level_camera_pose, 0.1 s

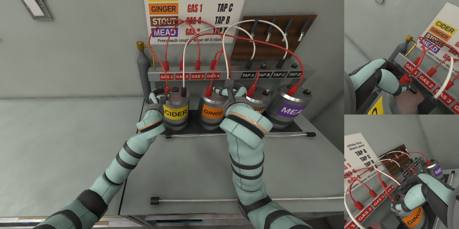R 159 237 360, -40 26 88, 91 2 41, 31, tips 13 17 105, 18 61 105, 3 61 105. L -26 315 450, 66 11 74, 75 0 -66, 16, tips 15 -26 104, 19 -55 105, 4 -55 105. Base. Head 0 32. Camera 535, -1 71 71, 100 1 0
R540559340460526588591502541031t500500500i500500500m500500500 L494579363566511574575500434016t500500500i500500500m500500500 B500500500 E500500

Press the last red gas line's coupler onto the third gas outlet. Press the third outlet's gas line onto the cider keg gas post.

Rt501500499 L494578362566511574575500434001t504469485i498522491m499512495
